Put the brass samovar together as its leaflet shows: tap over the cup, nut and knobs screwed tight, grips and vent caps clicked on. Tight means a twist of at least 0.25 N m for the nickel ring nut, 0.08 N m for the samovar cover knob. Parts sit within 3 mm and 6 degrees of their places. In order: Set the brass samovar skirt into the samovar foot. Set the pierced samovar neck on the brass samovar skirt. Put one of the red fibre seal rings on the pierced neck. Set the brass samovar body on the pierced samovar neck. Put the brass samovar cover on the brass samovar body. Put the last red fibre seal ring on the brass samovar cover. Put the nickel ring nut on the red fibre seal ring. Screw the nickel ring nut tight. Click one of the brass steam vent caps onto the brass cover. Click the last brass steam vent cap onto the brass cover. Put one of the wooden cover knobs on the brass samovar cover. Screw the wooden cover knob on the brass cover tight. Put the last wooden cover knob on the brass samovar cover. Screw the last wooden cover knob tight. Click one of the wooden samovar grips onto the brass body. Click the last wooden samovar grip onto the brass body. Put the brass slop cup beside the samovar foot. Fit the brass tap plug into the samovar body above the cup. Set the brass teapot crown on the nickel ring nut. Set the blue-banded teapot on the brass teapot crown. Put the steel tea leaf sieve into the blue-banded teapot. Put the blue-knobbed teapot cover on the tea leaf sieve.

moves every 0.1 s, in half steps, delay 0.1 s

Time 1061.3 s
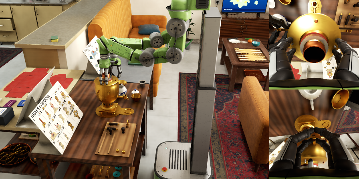C529 R460724695504594467598490484000t518495646i518506646m482509647r482490647e540662721 L447709667500600500487500401116t519566647i518434647m482435647r482565647e524661641

L508500501500492502500
L508500499500490500500
L508502499500488500500m500499500
L506502499500490500500
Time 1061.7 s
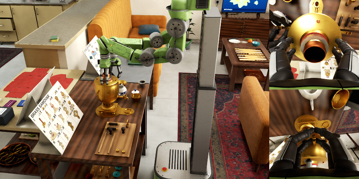C529 R460724695504594467598490484000t518495646i518506646m482509647r482490647e540662721 L447709667500600500495500400116t519566647i518434647m482435646r482565646e524660641

L508502499500492500500
L508500497500494500500
L508502497500496500500r500500501
hold
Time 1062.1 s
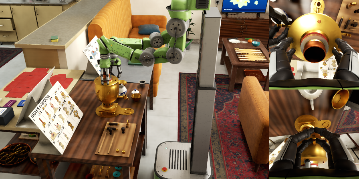C529 R460724695504594467598490484000t518495646i518506646m482509647r482490647e540662721 L447709667500600500499500400116t519566647i518434647m482434646r482565646e524660641

Li500501499
Lr500501500
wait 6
L506502499500496500500i500500501
L506502499500494500500
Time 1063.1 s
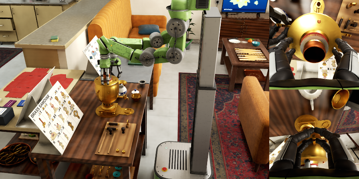C529 R460724695504594467598490484000t518495646i518506646m482509647r482490647e540662721 L447709667500600500500500400116t519566647i518434646m482434646r482565647e524660641

L508502499502494500500r500501499
hold
L508502499500496500500
L508500499500498500500
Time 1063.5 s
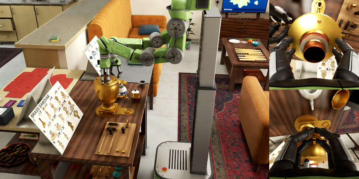C529 R460724695504594467598490484000t518495646i518506646m482509647r482490647e540662721 L447709667500600500503500400116t519566647i518434647m482434646r482566646e524660641

L508498499500504500500
L506494499500508500500t500497500i500502500m500504500r500497500
L506488497t500492500i500508500m500509501r500491501
L508486497500496500500t500489500i500511500m500513501r500487501
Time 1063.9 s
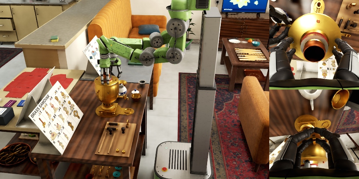C529 R460724695504594467598490484000t518495646i518506646m482509647r482490647e540662721 L447708667500600500499500400109t519562647i518438647m482438646r482562646e524659641

L508490499500472500500t500491500i500511500m500512500r500488500
L508496499500450500500t500494500i500511500m500511500r500489500e459490511
L508500499500440500500t500496500i500511500m500511500r500489500
L506502499500442500500t500495500i500511500m500512500r500488500
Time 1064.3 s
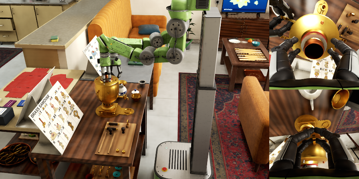C529 R460724695504594467598490484000t518495646i518506646m482509647r482490647e540662721 L447706667500600500530500405085t519552647i518452647m482453647r482548647e524658641

L506500499500464500500t500493500i500511500m500512500r500488500
L508500499500486500500t500491500i500512500m500512500r500488500
L508502499500498500500t500491500i500511500m500505500r500495500
Lt500491500i500500499m500499500r500501500
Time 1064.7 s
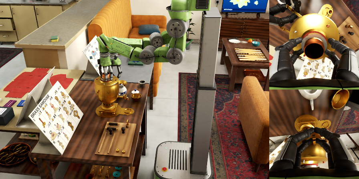C529 R460724695504594467598490484000t518495646i518506646m482509647r482490647e540662721 L447706667500600500546500411064t519542647i518462647m482463647r482538647e524657641

Lt500490500m500499500
Lt500499499i500505499m500505499r500495499
Lt500496499i500515498m500514498r500487498
Lt500491498i500523496m500522495r500481496
Lt500488498i500522496m500522496r500480496
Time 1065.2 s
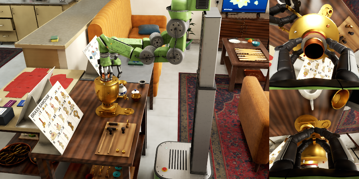C529 R460724695504594467598490484000t518495646i518506646m482509647r482490647e540662721 L447706667500600500545500411060t519539647i518463646m482463647r482537647e524657641

Lm500520496
Li500520496m500519496r500479496
hold
L508500497500506500500
L508500497500530500500
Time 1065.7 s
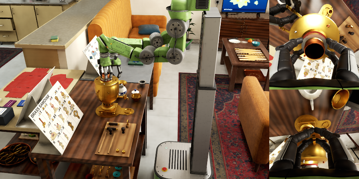C529 R460724695504594467598490484000t518495646i518506646m482509647r482490647e540662721 L447706667500600500544500410059t519538646i518464646m482464646r482537646e524657641

L508500497500558500500
L508500497500572500500
L508500497500576502500
L508500497500576502500
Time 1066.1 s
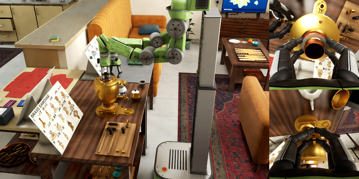C529 R460724695504594467598490484000t518495646i518506646m482509647r482490647e540662721 L447706667500600500497500400059t519538646i518464646m482464647r482537647e524659641

L508500497500574500500
L508500497500574500500
L508500497500574500500
L508500497500576500500
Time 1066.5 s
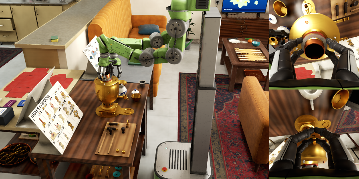C529 R460724695504594467598490484000t518495646i518506646m482509647r482490647e540662721 L447706667500600501444501417058t519538646i518464646m482464647r482537647e523661641

L508500497500572500500
L508500497500558502500
L507500495500544502500
L506500497500538500500
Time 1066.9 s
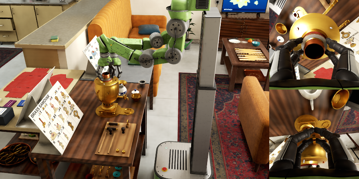C529 R460724695504594467598490484000t518495646i518506646m482509647r482491647e540662721 L447706667500600501414500448058t519538646i518464646m482464647r482537647e523663641

L506500497500536500500
L508498497500528500500
L506500499500496500500
hold
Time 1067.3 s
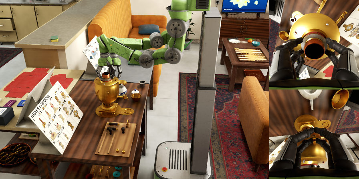C529 R460724695504594467598490484000t518495646i518506646m482509647r482491647e540662721 L447706667500600500409500459058t520537646i518463646m482464647r482537647e523663642

hold
hold
hold
L506500499500508500500
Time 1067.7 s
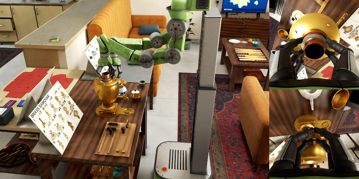C529 R460724695504594467598490484000t518495646i518506646m482509647r482491647e540662721 L447706667500600500409500458058t519538646i518464646m482464647r482537647e523663642

L506500499500518500500
L506500499500522500500
L506500499500498500500
hold
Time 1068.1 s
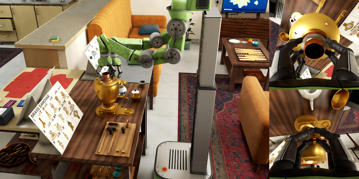C529 R460724695504594467598490484000t518495646i518506646m482509647r482491647e540662721 L447706667500600500407500463058t520537646i518463646m482464647r482537647e523663642

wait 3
Lt499491499i501517497m501517497r501483497
Rt500505496i500490494m500487493r500513493 Lt499496499i500507499m500507499r500493499
Rt500494500i500503499m500500498r500500498 L506498499t500501500i500499500m500499500r500501500
R506500501t500484501i500515501m500511500r500489500 L506496499t500501500i500499500m500499500
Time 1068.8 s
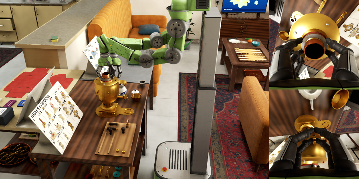C529 R460724695504594467598490484000t518494645i518506645m482510647r482491646e540662721 L447706667500600500407500462060t519538646i518463646m482464647r482537647e523663642

R507486505t500484502i500517502m500513500r500486501 L506482499t500502500i500499500m500499500r500502500
R506470511t500489501m500512501r500487501 L508462499t500502500i500499500m500499500r500503500
R507456519500502500500m500506500r500494500 L511446492t500503500i500498500m500498500r500504500
R507450529500506500500m500502500 L513438484t499497500i500503500m500503500r500497500
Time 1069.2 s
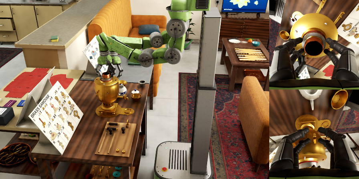C529 R460719697504594467598491484028t518478647i518521647m482522647r482477647e541660722 L447701667500600500407500462064t520541646i518460647m482461647r482540647e522659642

R506456550498516502500 L519444456498498498500t499490500i500509500m500509500r500490500
R506466572499530504500 L526456427495496497500t499488500i500512500m500512500r500488500
R507472592499542506500 L534472401495494495500t500488500i500512500m500512500r500488500
R509476604499548508500 L538488388495492495500t500498500i500504499m500504499r500496499
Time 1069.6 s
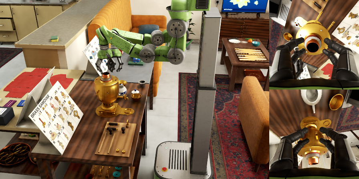C529 R459709709495594466594493467030t518477647i518523647m482523647r482477646e546659727 L450689656500600499408500460046t519531646i518469647m482470647r482531647e527651636

R508478608499550508500 L538516386493492495500t500493499i500510498m500510498r500489498
R506476608499550508500 L534542391493494495500t500497500i500503500m500502500r500497500
R506476608499550508500 L531562397493494495500t500496499i500506499m500506499r500494499
R506478608499552508500e483496531 L530572402493494495500t500500501i500499501m500498501r500501501
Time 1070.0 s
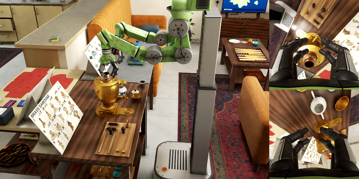C529 R459703733477593470576498435030t518477647i518523647m482523647r482477646e552662733 L457693632504600495410501456032t519524646i518477646m482477646r482523646e534657628

R506478607499552508500 L530574404493492497500
R506476608499552508500 L530572402491494497500
R506474608499550508500 L530570404491494497500m500499500
R506476607499550508500 L530572404493494497500
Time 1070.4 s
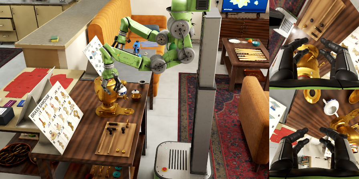C529 R458697758462590481545500411030t518477647i518523647m482523647r482477646e554662737 L463709611507599491413502451033t519524647i518476647m482476647r482523647e538670623

R506476607499552508500 L530572404493494497500
R506476607499552508500 L529570404492494499500
R504478599501548508500 L529570404492494499500
R505480588501542508500 L529570404494494499500
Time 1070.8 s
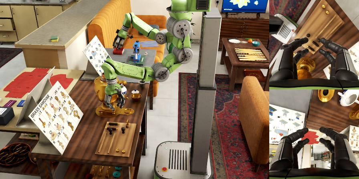C529 R457692782452588496508500400030t518477647i518523647m482523647r482477646e553662743 L469724590510599488415502447033t519524647i518476647m482476646r482523647e540680618

R506482572501536506500 L528570402494494499500
R505488556501528504500 L528570402491494497500
R504492536501518504500 L529568404491494497500
R506496521500512502500 L526564411492494499500
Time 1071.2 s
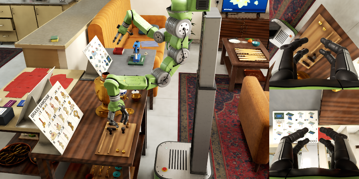C529 R457688797449586508484500401030t518477647i518523647m482523647r482477646e551662747 L475739569513598485418502443033t519524647i518476647m482476646r482523647e539684613

L524556423492496501500
R506502501e474486513 L520544438494496501500
L513530459
L508518476496498501500
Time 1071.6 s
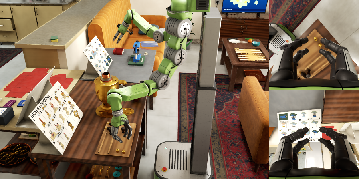C529 R457687799449585510481500402030t518477647i518523647m482523647r482477646e551660747 L479750553515597482420501440033t519524647i518476647m482476646r482523647e538684608

L504508489
hold
L504500501
hold
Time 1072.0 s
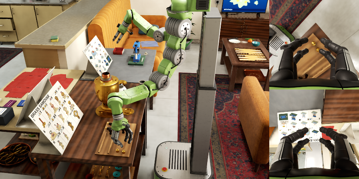C529 R457687799449585510481500402030t518477647i518523647m482523647r482477646e551660747 L480752551515597481421500439033t519524647i518476647m482476646r482523647e538684607

hold
hold
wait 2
R506504499
hold
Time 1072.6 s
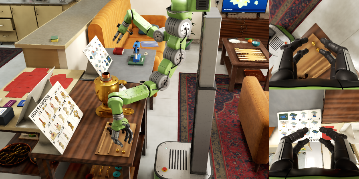C529 R457687799449585510481500402030t518477647i518523647m482523647r482477646e551661747 L480752551515597481420500439033t519524647i518476647m482476646r482523647e538684607

hold
hold
L506518499
L508534497
L508542497
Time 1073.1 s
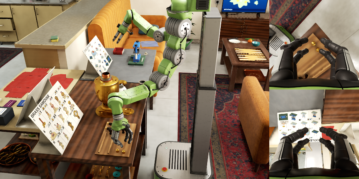C529 R457688799449585510481500402030t518477647i518523647m482523647r482477646e551661747 L480755551515597481420500439033t519524647i518476647m482476646r482523647e538685607

L506544497
L508542497
L508536497t500496500i500503500m500502500r500497500
L508530499t500491500i500508500m500508500r500491500
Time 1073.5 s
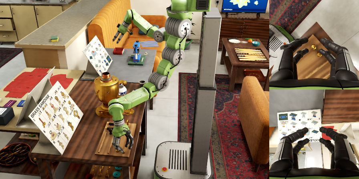C529 R457688799449585510481500402030t518477647i518523647m482523647r482477646e551661747 L481764550515597481421501439032t519524647i518476647m482476646r482523647e537685606

L506522499t500488500i500512500m500512500r500489500
L506512499t500494500i500505500r500495500
Lt500496500i500505500m500505500r500495500
Lt500497498i500503498m500503498r500495498
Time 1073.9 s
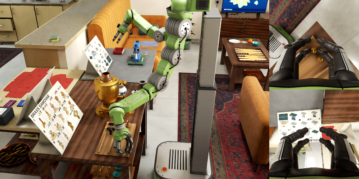C529 R457688799449585510481500402030t518477647i518523647m482523647r482477646e551661747 L481768550515597481420500439013t519514647i518485647m482485647r482516647e536685605

Lt500494497i500508497m500508496r500490496
Lt500493497i500510496m500511495r500487495
Lr500488495
L504500501i500504498m500511496
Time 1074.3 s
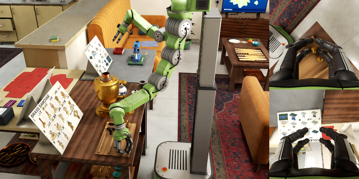C529 R457688799449585510481500402030t518477647i518523647m482523647r482477646e551661747 L481768550515597481420500439000t519507644i518493644m482485646r482514647e536685605

hold
hold
hold
L504484501
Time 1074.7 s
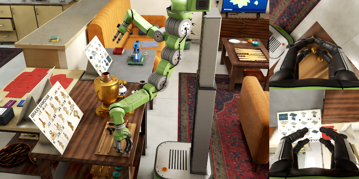C529 R457688799449585510481500402030t518477647i518523647m482523647r482477646e551661747 L481768550515597481420500439000t519507644i518493643m482485646r482514646e536685605

L502466502
L502456510500498500500
L502450522500494500500
L498444547500486500500
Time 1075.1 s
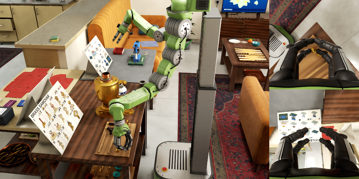C529 R457688798449585510481500402030t518477647i518523647m482523647r482477646e551661747 L481759552515597480422500438000t519507644i518493643m482485646r482514646e538685608

L495442570500480500500
L494440584502476500500
L495438590502472500500
L494434594502472500500
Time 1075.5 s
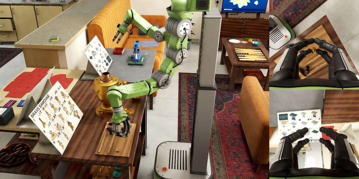C529 R457688799449585510481500402030t518477647i518523647m482523647r482477646e551661747 L479745569517597483433498425000t519507644i518493643m482485646r482514646e541685615

L494436594504472499500
L494436594504472497500
L494436594504472497500
L495436594502472500500
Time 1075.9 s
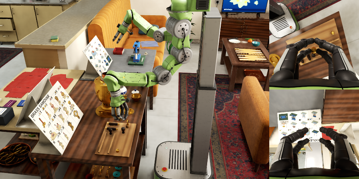C529 R457688799449585510481500402030t518477647i518523647m482523647r482477646e551661747 L476730590520597487450499414000t519507644i518493643m482485646r482514646e542679620

L495436594502470500500
L495436594504470499500
L497436594504472499500
L498436596504472497500
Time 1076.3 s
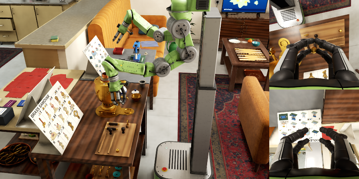C529 R457688799449585510481500402030t518477647i518523647m482523647r482477646e551661747 L473716610521597492469499405000t519507644i518493643m482485646r482514646e541666624

L498436596504472497500
L498440598502472500500
L497446604504470501500e445456525
L496458631514460500500e438480531
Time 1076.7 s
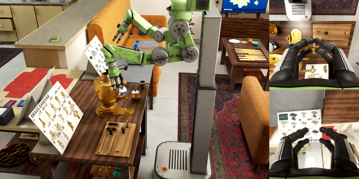C529 R457688799449585510481500402030t518477647i518523647m482523647r482477646e551661747 L471702632522597497490499401000t519507644i518493643m482485646r482514646e539652628

L496470633512460498500e433486534
L499490589495476497500e433486538
L498504575491482495500
L500512575497480496500
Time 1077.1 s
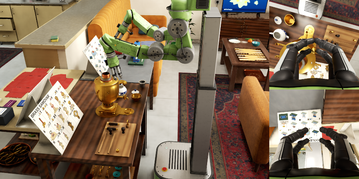C529 R457688799449585510481500402030t518477647i518523647m482523647r482477646e551660747 L468699654524597502511499401000t519507644i518493643m482485646r482514646e533648634

L503516564502482500500
L505516542502488502500
L506510523502492500500
L508506509
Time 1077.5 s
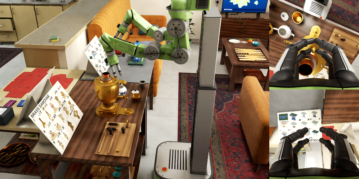C529 R457688799449585510481500402030t518477647i518523647m482523647r482477646e551660747 L467701665525597504521499402000t519507644i518493643m482485646r482514646e531649638

hold
L508502497
hold
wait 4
L507502495
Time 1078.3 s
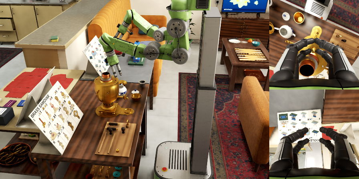C529 R457688799449585510481500402030t518477647i518523647m482523647r482477646e551660747 L467702666525597505521499402000t519507644i518493643m482485646r482514646e530649638

hold
hold
hold
L508510497501500504500
L508520497
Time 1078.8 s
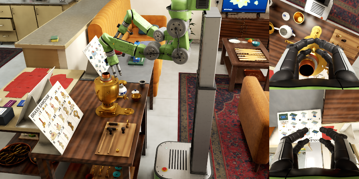C529 R457688799449585510481500402030t518477647i518523647m482523647r482477646e551660747 L467702666524597505521499402000t519507644i518493643m482485646r482514646e531650638

L508524497501500504500
L506520497e465510508
L507518495e463506510
L507514495e463506510
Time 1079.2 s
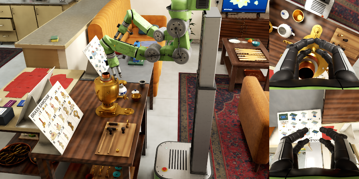C529 R457687799449585510481500402030t518477647i518523647m482523647r482477646e552659747 L467706666522597505521500402000t519507644i518493643m482485646r482514646e532653638

Le461506511
hold
hold
hold
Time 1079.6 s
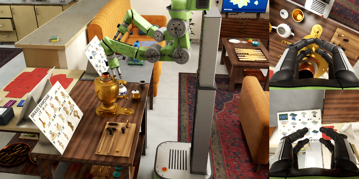C529 R457688799449585510481500402030t518477647i518523647m482523647r482477646e551660747 L467707665522597505521500402000t519507644i518493643m482485646r482514646e532653638

Lt500495497i500508496m500517493r500483493
Lt500492496i500512494m500521491r500479490
L506506497i500512494m500521490
L506512497502500500500t500492496i500512494m500522490r500478490
L508514497
L508516497i500512494r500478490
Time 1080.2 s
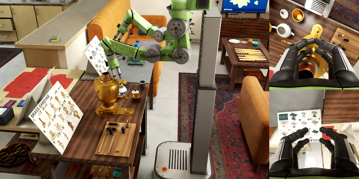C529 R457688799449585510481500402030t518477647i518523647m482523647r482477646e551660747 L467708665522597506521501402000t519506644i518495643m482486646r482513646e532654637

L508516497m500522490
Lr500478490
Li500513493r500477489
Lt500491495
L508512497t500491496i500512494
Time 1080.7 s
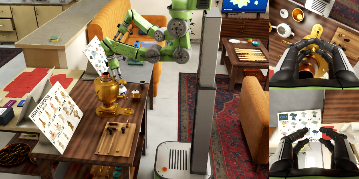C529 R457688799449585510481500402030t518477647i518523647m482523647r482477646e551660747 L467708665521598506521501402000t519506643i518495643m482486645r482513646e532654637

L508506497t500497498i500506497m500515494r500485493
L508498497t500508502i500493502m500503499r500498499
Lt500515503i500484504m500494501r500508501
L508498497t500514503i500484504m500492501r500509501
L507484495m500492501r500508501
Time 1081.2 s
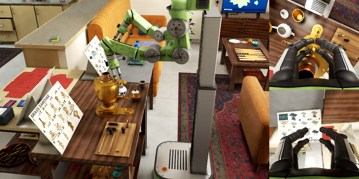C529 R457688799449585510481500402030t518477647i518523647m482523647r482477646e551660747 L467707666522597506521501402015t519517646i518485645m482483646r482517646e532653637

L505468493m500496500r500504500
L504458485m500499500r500501500
L503460469498498502500t500502500i500497500m500499500r500501500
L502478439496494503500
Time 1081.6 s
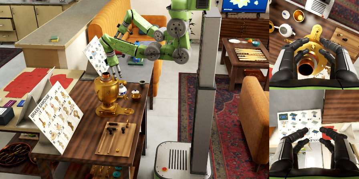C529 R457688799449585510481500402030t518477647i518523647m482523647r482477646e551660747 L466700663522597506522501402028t519522647i518478647m482477646r482523647e532647636

L501498411494492503500
L502512392495490505500t500501500m500499500r500501500
L505520384493488507500
L507532383491486510500
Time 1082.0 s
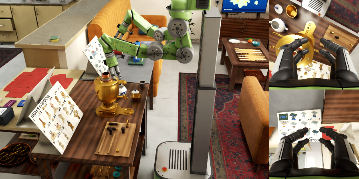C529 R457688799449585510481500402030t518477647i518523647m482523647r482477646e551660747 L465699644518598504528498404032t519524647i518476647m482476647r482524647e536649630

L508542389491484510500
L508554393492482512500
L507564397492480513500
L507568399490478514500
